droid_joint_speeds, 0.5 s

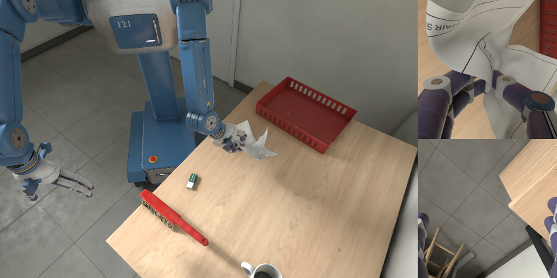R joints 123 0 64 0 -57 -90, 670 -225 199, 2 0 -100, 0 100 0, 126, tips 0 -75 146, 12 74 147, -12 74 147. L joints 122 -7 94 -41 -48 -34, 514 315 107, -15 57 -81, -22 78 59, 0, tips 0 8 147, 12 -6 148, -12 -5 148. Torso joints 590. Camera 997 153 799, -60 6 -80, 13 99 -2

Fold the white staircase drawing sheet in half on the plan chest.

[0.00, 0.00, 0.00, 0.00, 0.00, 0.00, 0.00, 0.000, 0.000, 0.000, 0.000, 0.000, 0.000, 0.000, 0.000, 0.000, 0.48, 0.61, 0.30, 0.15, 0.29, -0.48, 1.00, 0.000, 0.000, 0.000, 0.000, 0.000, 0.000, 0.000, 0.000, 0.000, 0.000]
